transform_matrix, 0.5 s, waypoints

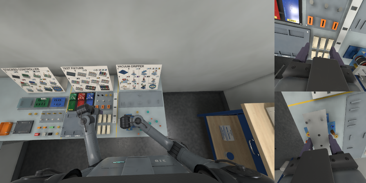R 212 74 154, 0 0 -100, 100 0 0, 56. L 299 349 155, 0 0 -100, 0 -100 0, 71. Base. Camera 212 -2 980, 31 -1 -95, -3 -100 0
right matrix: -0.003 1.000 0.003 0.212 1.000 0.003 0.002 0.074 0.002 0.003 -1.000 0.154; gripper: 0.056
left matrix: 1.000 0.001 0.002 0.299 0.001 -1.000 -0.002 0.349 0.002 0.002 -1.000 0.155; gripper: 0.071
base: 0.000 0.000 0.000

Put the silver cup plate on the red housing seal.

right matrix: 0.004 1.000 0.000 0.212 1.000 -0.004 -0.004 0.074 -0.004 0.000 -1.000 0.146; gripper: 0.044
left matrix: 1.000 -0.001 0.005 0.299 -0.001 -1.000 0.001 0.349 0.005 -0.001 -1.000 0.155
